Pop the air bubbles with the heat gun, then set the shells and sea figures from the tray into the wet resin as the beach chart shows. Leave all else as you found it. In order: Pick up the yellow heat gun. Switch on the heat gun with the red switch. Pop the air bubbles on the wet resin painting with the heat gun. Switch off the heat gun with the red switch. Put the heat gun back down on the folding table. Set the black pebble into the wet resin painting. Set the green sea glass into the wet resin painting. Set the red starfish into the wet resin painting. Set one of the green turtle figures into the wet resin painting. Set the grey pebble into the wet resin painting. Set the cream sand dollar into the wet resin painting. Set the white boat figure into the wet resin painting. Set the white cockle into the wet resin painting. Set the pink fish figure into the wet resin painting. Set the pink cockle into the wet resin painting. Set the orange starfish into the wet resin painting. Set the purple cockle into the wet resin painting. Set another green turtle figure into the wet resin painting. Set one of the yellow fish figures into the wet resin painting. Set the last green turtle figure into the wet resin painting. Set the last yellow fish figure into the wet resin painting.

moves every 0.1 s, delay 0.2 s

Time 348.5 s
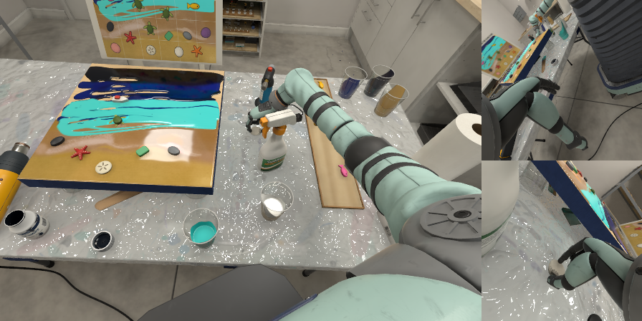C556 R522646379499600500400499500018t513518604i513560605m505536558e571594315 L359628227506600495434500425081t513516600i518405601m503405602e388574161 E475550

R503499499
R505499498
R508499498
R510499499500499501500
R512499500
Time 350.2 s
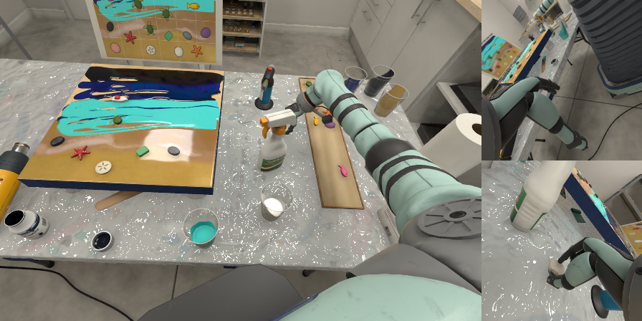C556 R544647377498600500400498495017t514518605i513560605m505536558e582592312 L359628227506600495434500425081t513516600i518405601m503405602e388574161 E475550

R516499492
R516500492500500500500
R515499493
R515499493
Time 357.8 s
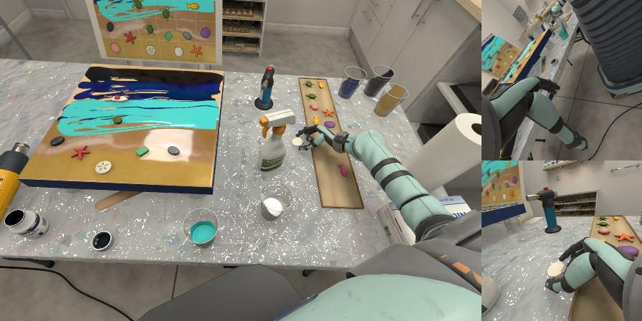C556 R558649371421562500500500600028t513511604i513567605m505536562e601605278 L359628227506600495434500425081t513516600i518405601m503405602e388574162 E475550

hold
Rt500503500i500497500
Rt500506500i500495500
R500499500
Rt500504500i500495500
Rt500504500i500495500
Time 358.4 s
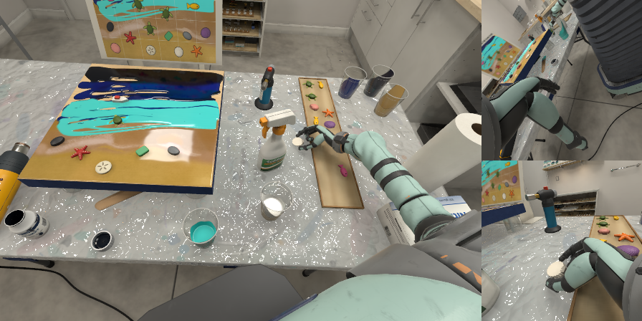C556 R558650371421562500500500600023t513515604i513564605m505536562e601605278 L359628227506600495434500425081t513516600i518405601m503405602e388574162 E475550

R500498499t500499500i499500500
Rt500503499i500497499m500500499
Rm500500497
Rt500504500i501496500
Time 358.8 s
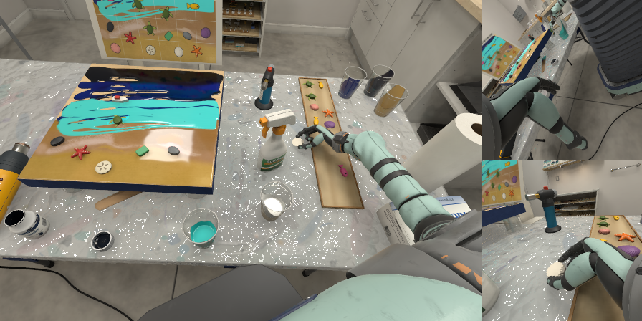C556 R558650371421562500500500600020t513516604i513562605m505536562e601605278 L359628227506600495434500425081t513516600i518405601m503405602e388574162 E475550

Rt500504500m500500497
Rm500500498
Rt500505500i500495499m500500498
hold
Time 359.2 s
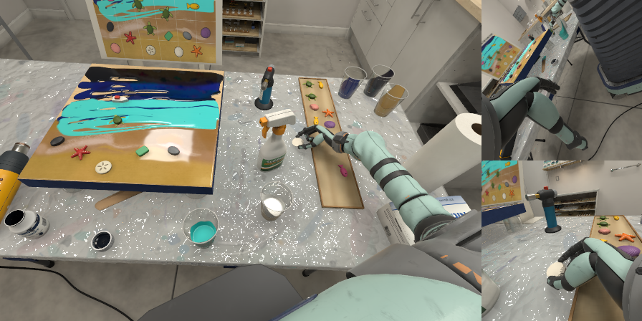C556 R558650371421562500500500600019t513517604i513561606m505537559e601605278 L359628227506600495434500425081t513516600i518405601m503405602e388574162 E475550

hold
Rt500502500i500498500
Rt500500499i501500500m500500501
Rt500499499i500501500
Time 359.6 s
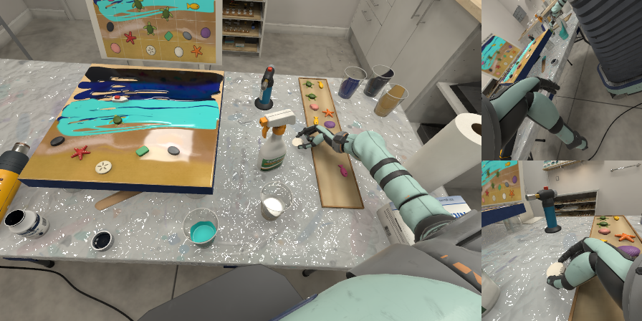C556 R558650371421562500500500600019t513517605i513560605m505537558e601605278 L359628227506600495434500425081t513516600i518405601m503405602e388574162 E475550

Rt500498500i500502500
Rt500498500i500503500
Rt500497500
Rt500499500i500502500m500500501
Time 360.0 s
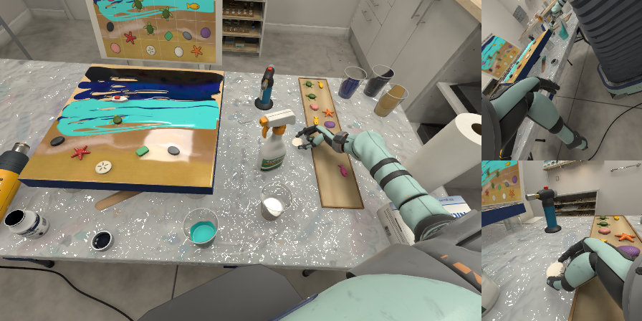C556 R558650371421562500500500600021t513516604i513562606m505537558e601605278 L359628227506600495434500425081t513516600i518405601m503405602e388574162 E475550

Rm500500502
R501499499501500500500m500500503
R501500499503500500500
R501500499503500500500m500500502
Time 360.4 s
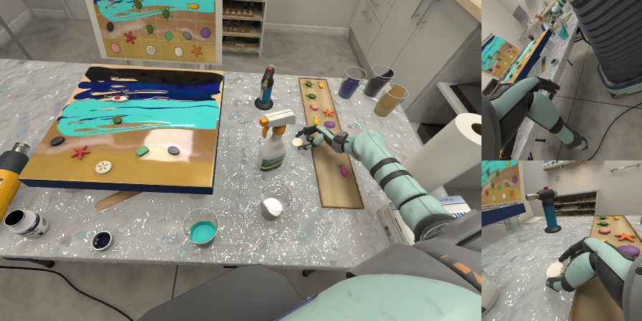C556 R558650371421562500500500600024t513514604i513565606m505536560e600606278 L359628227506600495434500425081t513516600i518405601m503405602e388574162 E475550

R501499499502500500500
hold
hold
Rt500503500i500497500
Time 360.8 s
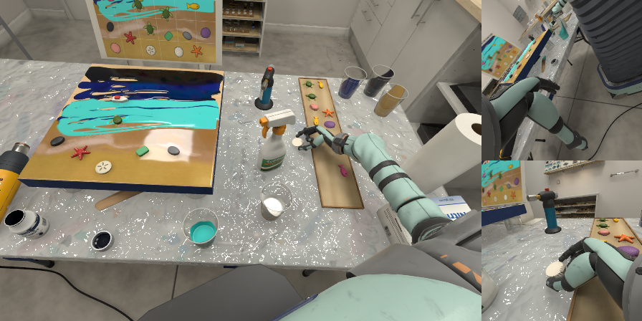C556 R558650371422562502499496600024t513514604i513565606m505536562e600607277 L359628227506600495434500425081t513516600i518405601m503405602e388574162 E475550

R500498500t500505500i500495500
Ri500494500
Rt500504500i500494500
Ri500496499
Ri500496499m500500498
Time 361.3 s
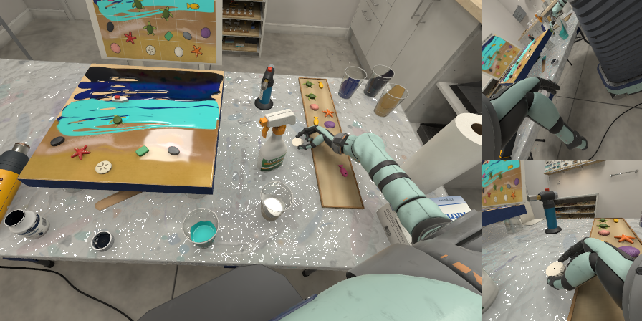C556 R558650371422562502499496600019t513517605i513561606m505536562e600607277 L359628227506600495434500425081t513516600i518405601m503405602e388574162 E475550

Rt500504499m500500497
hold
Rm500500497
hold
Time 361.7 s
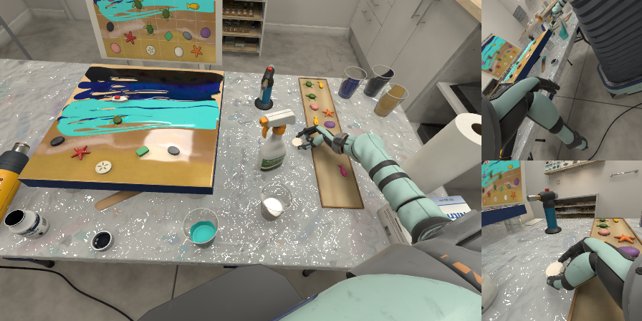C556 R558650371422562502499496600019t513517604i513560605m505537560e600607277 L359628227506600495434500425081t513516600i518405601m503405602e388574162 E475550

hold
R501497499
R501496499
R500495499
R500494499
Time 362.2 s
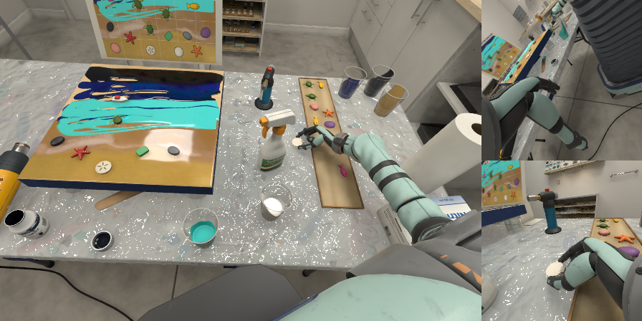C556 R558650371422562502499496600019t513517604i513560605m506537558e600606277 L359628227506600495434500425081t513516600i518405601m503405602e388574162 E475550

R501492500500498498500
R500490501501496496500
R499491501501494494500
R499494501501492491500
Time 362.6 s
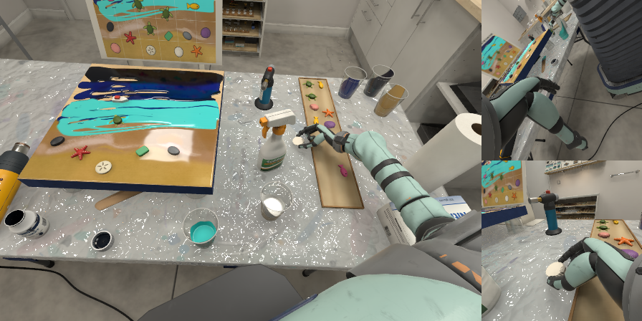C556 R558648371422563501498497600019t513517604i513560605m506537558e601605277 L359628227506600495434500425081t513516600i518405601m503405602e388574162 E475550

R500495502501491490500
R500495502501491490500
R500496501501491491500
R500496501501491491500
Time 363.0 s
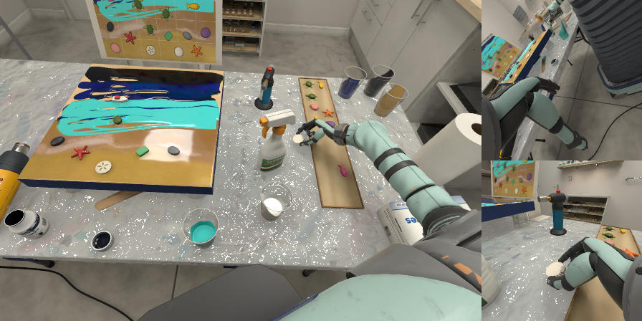C556 R558646372431572494486496599019t513517604i513560605m506537558e604601282 L359628227506600495434500425081t513516600i518405601m503405602e388574162 E475550

R499495502502491490500
R499495502502491490500
R499496501502491490500
R499496501502492490500
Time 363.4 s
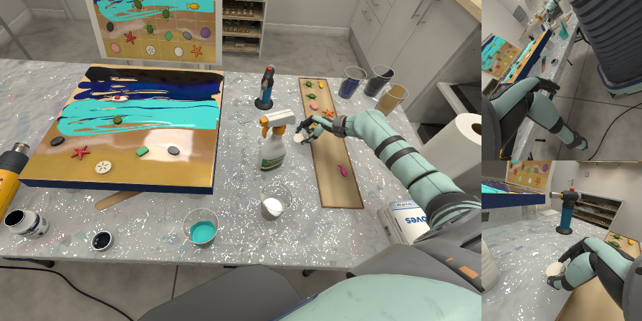C556 R557645372446583486471497596019t513517604i513560605m506537558e605596288 L359628227506600495434500425081t513516600i518405601m503405602e388574162 E475550

R499496501503492491500
R499497500505491492500
R499498500506491492500
R499497500506491492500
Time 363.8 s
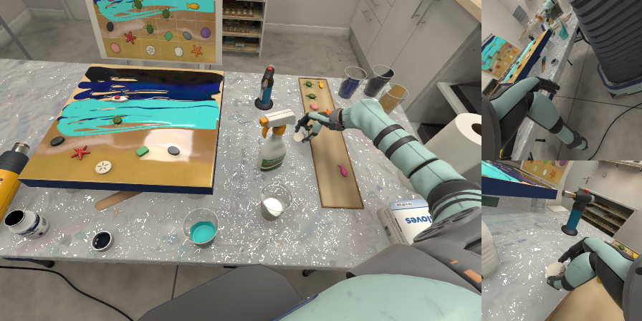C556 R557644373461590483458498591019t513517604i513560605m506537558e605594291 L359628227506600495434500425081t513516600i518405601m503405602e388574162 E475550

R499497500506491492500
R498498500506491492500
R498498499506491493500
R499498499506492493500
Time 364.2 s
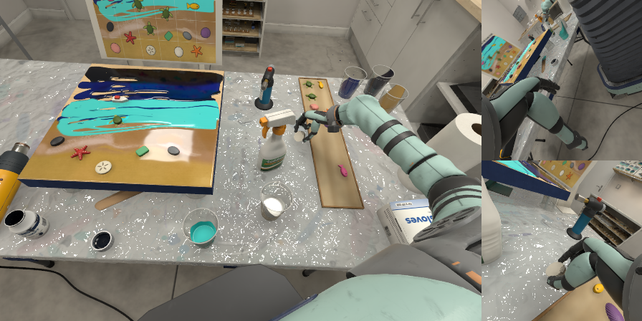C556 R557644373473595487447496585019t513517604i513560605m506537558e605593292 L359628227506600495434500425081t513516600i518405601m503405602e388574162 E475550

R500498500506492492500
R500498500506491492500
R499498499506491492500
R499498499506492492500
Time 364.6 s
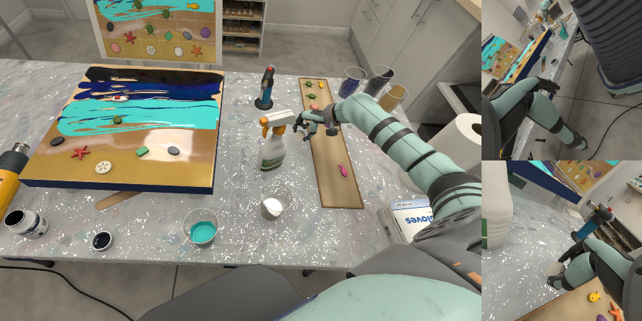C556 R557644374488599494434496575019t513517604i513560605m506537558e605591293 L359628227506600495434500425081t513516600i518405601m503405602e388574162 E475550

R499498500506492493500
R499499500506491493500
R500499499507491493500
R500499499508491494500
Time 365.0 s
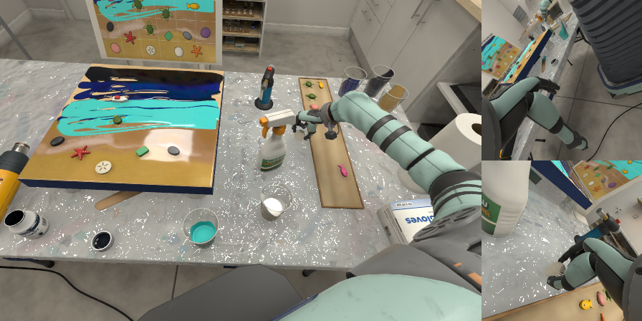C556 R557643374500600503425498566019t513517604i513560605m506537558e605591294 L359628227506600495434500425081t513516600i518405601m503405602e388574162 E475550

R500499498509492495500
R500500498510492495500
R501500498510492496500
R500500498510493497500
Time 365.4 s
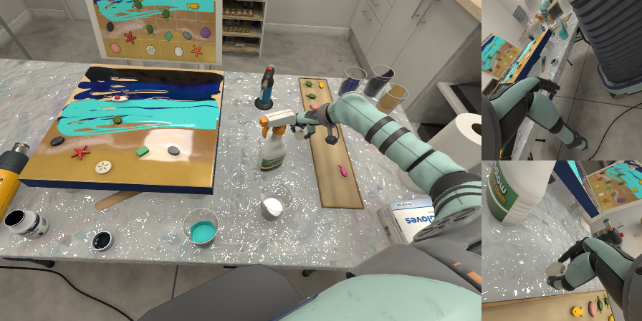C556 R557644374508598516417498555019t513517604i513560605m506537558e606592292 L359628227506600495434500425081t513516600i518405601m503405602e388574162 E475550

R501500498510493496500
R501499498510492496500
R501500498510492496500
R500500499510492496500
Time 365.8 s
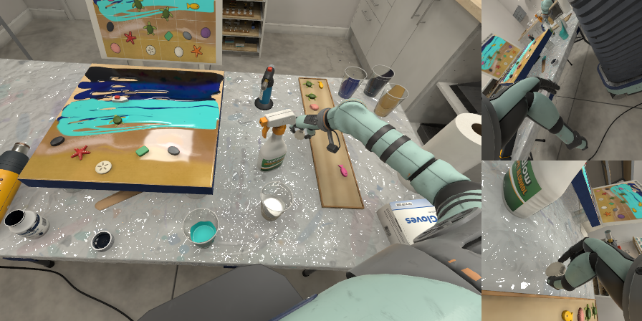C556 R557644374511595530411496546019t513517604i513560605m506537558e607593289 L359628227506600495434500425081t513516600i518405601m503405602e388574162 E475550

R500500499510492496500
R501500498510493496500
R501500498510493496500
R501500498510492497500
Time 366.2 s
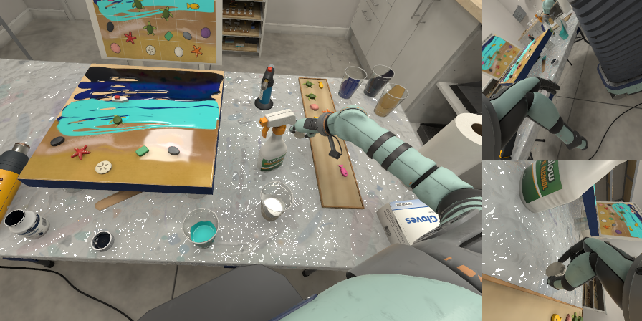C556 R557644375512588546406496533019t513517604i513560605m506537558e608594286 L359628227506600495434500425081t513516600i518405601m503405602e388574162 E475550

R500500499509492497500
R501500499509493496500t499503499
R501500499508494497500e500504494
R501500499506495498500
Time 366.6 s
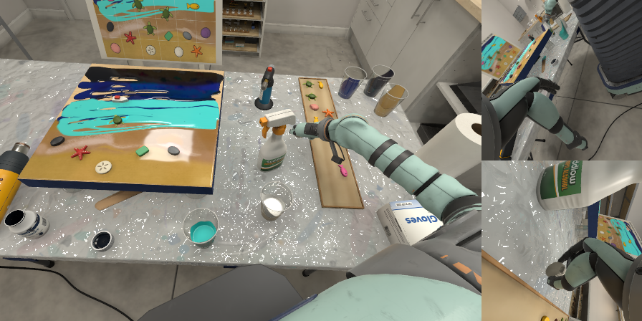C556 R557644375511580560402497522019t513517604i513560605m506537558e609595283 L359628227506600495434500425081t513516600i518405601m503405602e388574162 E475550

R500500499505496498500
hold
R500499499502499500500
hold
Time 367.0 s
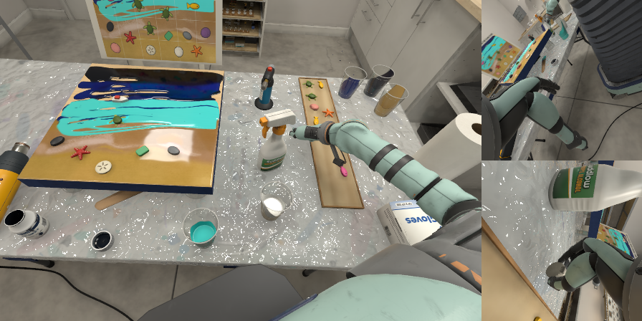C556 R557645375509572568401500513019t512517604i513560605m506537558e609596281 L359628227506600495434500425081t513516600i518405601m503405602e388574162 E475550

R501499499500500500500
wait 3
R500499499
R500500499
R501501499
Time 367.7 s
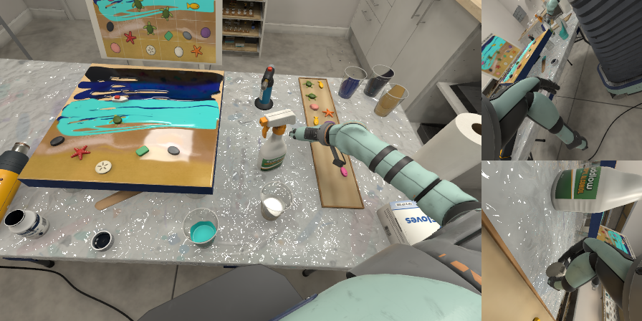C556 R557645375508572569401500513019t512517604i513560605m506537558e609596281 L359628227506600495434500425081t513516600i518405601m503405602e388574162 E475550

R501501498500500499500
R501501497
R500500497499500500500
R500500497
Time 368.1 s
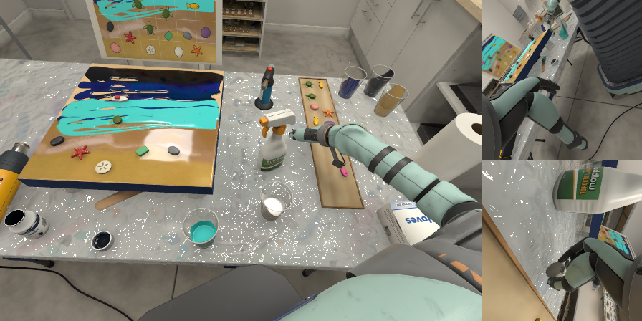C556 R557646374509572569401500513019t512517604i513560605m506537558e609596281 L359628227506600495434500425081t513516600i518405601m503405602e388574162 E475550

R501500497499500500500t501504500
R501500497498500500500
R501500497498500501500
R500500497498499501500
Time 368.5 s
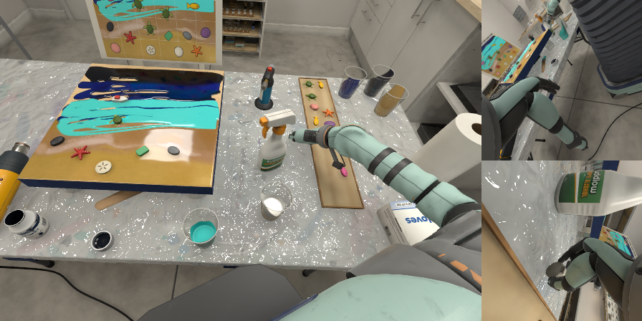C556 R557647373509573568401500513019t512517604i513560605m506537558e609596280 L359628227506600495434500425081t513516600i518405601m503405602e388574162 E475550

R500501497498500500500
R500500499498500500500t501504500i501495499
R500499499
Rt500504500
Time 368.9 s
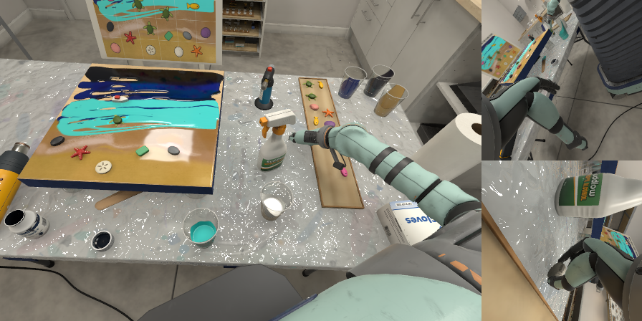C556 R557647372509575566401500512018t512518604i513560605m506537558e609596281 L359628227506600495434500425081t513516600i518405601m503405602e388574162 E475550

hold
hold
Ri500497500
hold
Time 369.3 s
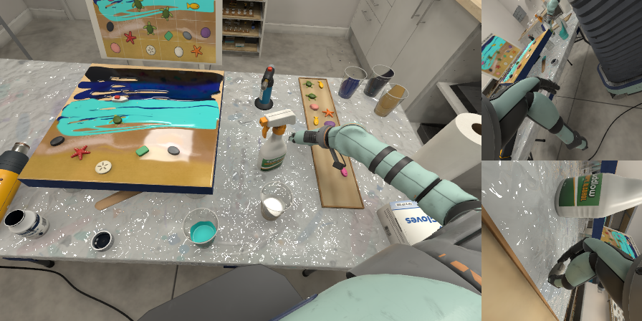C556 R556648372508576565401500512014t512520604i513557605m506537558e609595281 L359628227506600495434500425081t513516600i518405601m503405602e388574162 E475550

Rt501503499
Rt501504499i500496499
hold
hold
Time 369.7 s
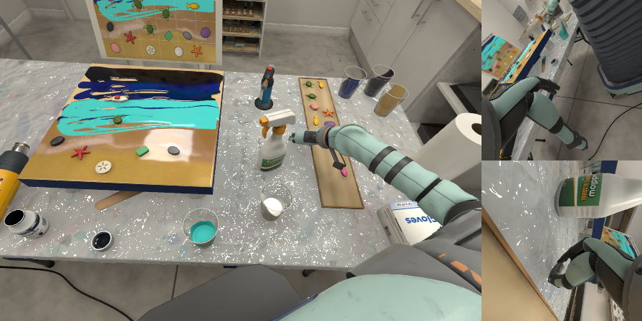C556 R556648372508576565401500512014t512520604i513557605m506536558e609595281 L359628227506600495434500425081t513516600i518405601m503405602e388574162 E475550

Rt500503500i500497500
R501497499
Rt500502500
R501497499m500500501
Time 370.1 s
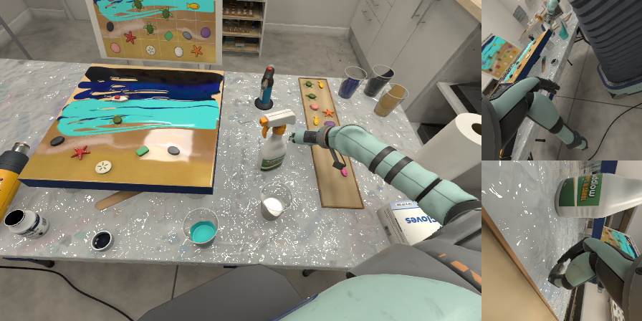C556 R556648372508576565401500512013t513521604i513557605m506536558e610595281 L359628227506600495434500425081t513516600i518405601m503405602e388574162 E475550

R501496499i501498499
R501496500
R501496500
R501496499
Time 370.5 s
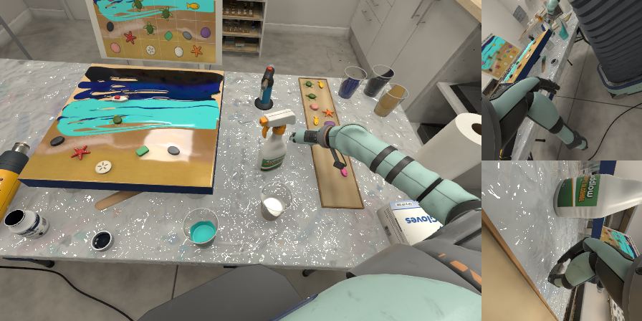C556 R557647372508576565401500512013t513520605i513557605m506536558e610595281 L359628227506600495434500425081t513516600i518405601m503405602e388574162 E475550

R501496499i500498500
hold
R500498500m500500501
hold
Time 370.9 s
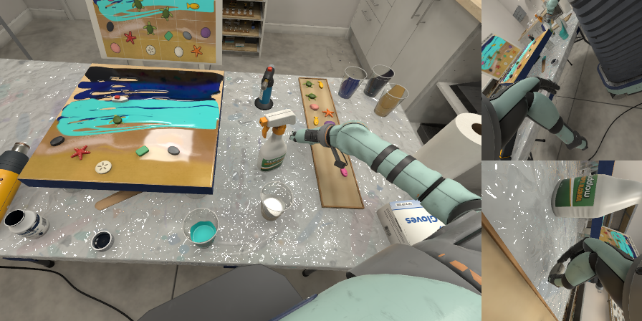C556 R557646372508576565401500512014t513520605i513557605m506536558e610594281 L359628227506600495434500425081t513516600i518405601m503405602e388574162 E475550

hold
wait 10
R501498499498500500500
R501497500495500501500
R501497501492500502500
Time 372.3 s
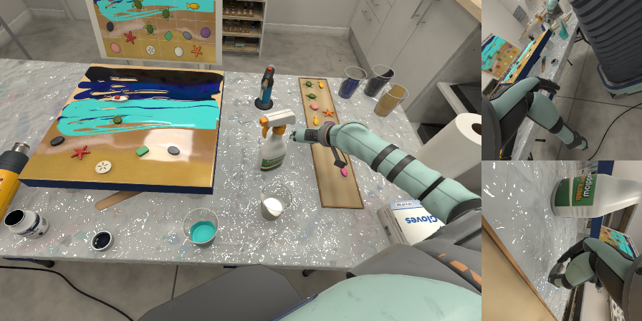C556 R557646372508576565401500512014t513520605i513557605m506536559e610594281 L359628227506600495434500425081t513516600i518405601m503405602e388574162 E475550

R501498501489500502500
R501497502488500501500
R501496502487500501500
R500496502487500502500
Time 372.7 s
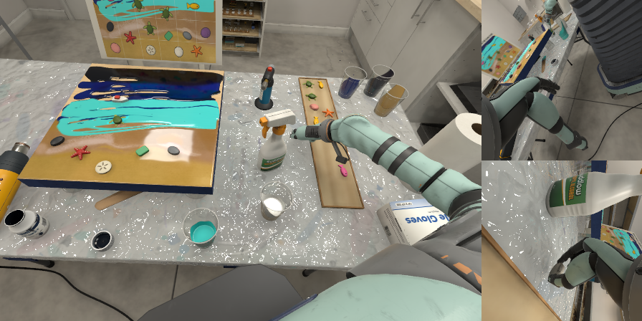C556 R557645372506583556401500512014t513520605i513557605m506536559e610591285 L359628227506600495434500425081t513516600i518405601m503405602e388574162 E475550

R501497502487500502500
R501498501488501502500
R501498501491500501500
R501499501495500501500
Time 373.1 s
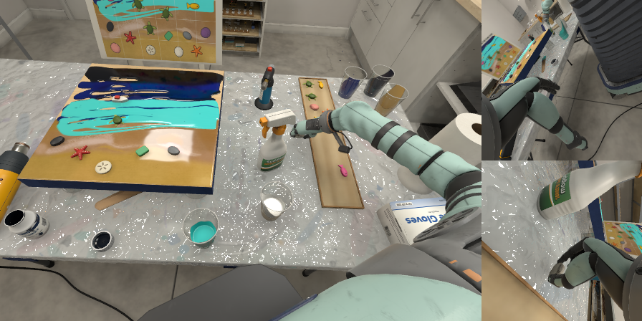C556 R557645373504592538401500512014t513520605i513557605m506536559e609587292 L359627227506600495434500425081t513516600i518405601m503405602e388574162 E475550

R500501501
R500502500
R501501500
R501501500
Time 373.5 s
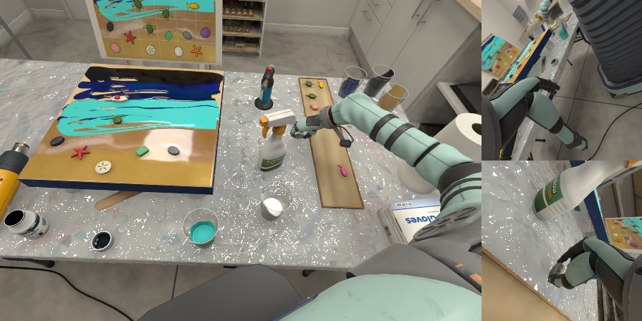C556 R557646373503595530401499513014t513520605i513557605m506536559e607587295 L359627227506600495434500425081t513516600i518405601m503405602e388574161 E475550

R501501500
hold
hold
R500498500
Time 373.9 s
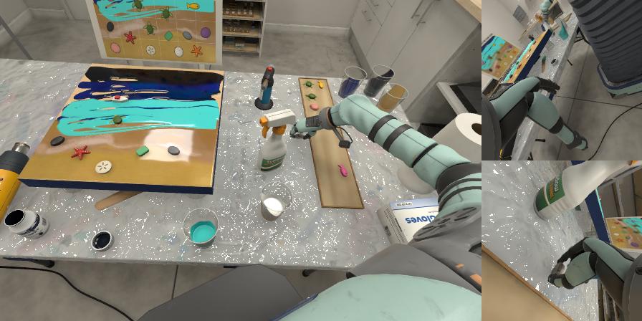C556 R557646374503595530401499513014t513520605i513557605m506536559e607587295 L359628227506600495434500425081t513516600i518405601m503405602e388574162 E475550

R500495500
R501492500
R501489500
R501485501499500500500
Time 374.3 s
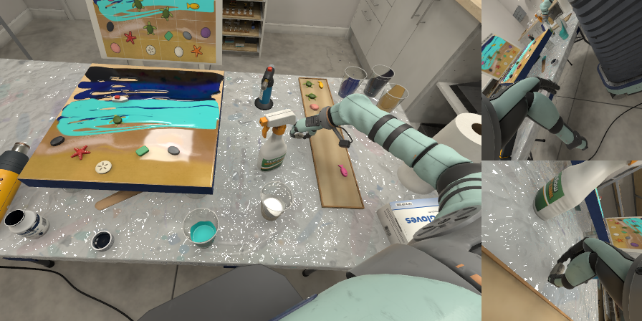C556 R557646374503595530401499513014t513520605i513557605m506536559e607587295 L359628227506600495434500425081t513516600i518405601m503405602e388574162 E475550

R502482502498500500500
R503480505498501500500
R503478507497502500500
R502477507497502501500
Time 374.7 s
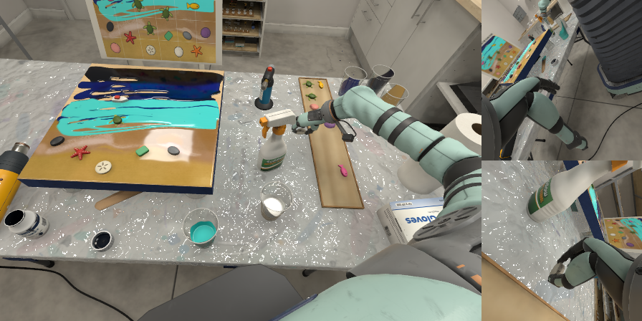C556 R557640374503596529401499513014t513520605i513557605m506536559e608584297 L359627227506600495434500425081t513516600i518405601m503405602e388574162 E475550

R501477507497501501500
R499477507496501501500
R497476508496501500500
R495477508497501500500
